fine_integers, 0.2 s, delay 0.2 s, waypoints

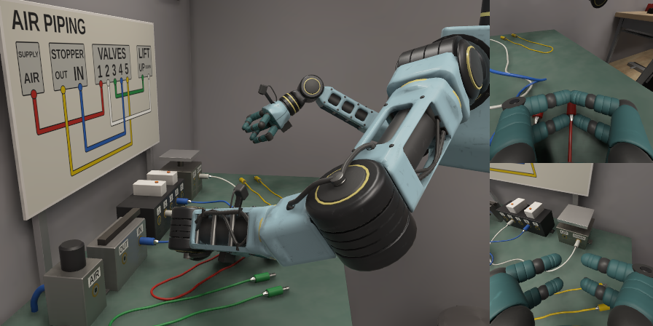R 624 13 153, 48 66 -57, 81 -59 0, 22, tips 19 -19 109, 19 19 109, -19 19 109, -19 -19 109. L 363 263 19, 6 -91 -40, -100 -7 0, 0, tips 19 4 109, 19 -6 110, -19 -10 110, -19 10 110. Base. Camera -128 888 380, 63 -73 -25, -76 -65 0
62384,1272,15313,-21995,-11226,-11461,2201,1857,-1900,10895,1857,1922,10928,-1857,1948,10862,-1857,-1862,10898,36261,26338,1894,15691,-14647,10217,0,1857,371,10905,1857,-610,11015,-1857,-967,11029,-1857,987,11019,0,0,0

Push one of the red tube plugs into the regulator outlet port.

62340,1275,15305,-22053,-11098,-11514,2165,1857,-1908,10899,1857,1828,10908,-1857,1950,10853,-1857,-2011,10928,36309,26393,2907,15782,-14621,10236,0,1857,-449,10223,1857,772,9837,-1857,426,9897,-1857,-437,9892,5,-6,-12
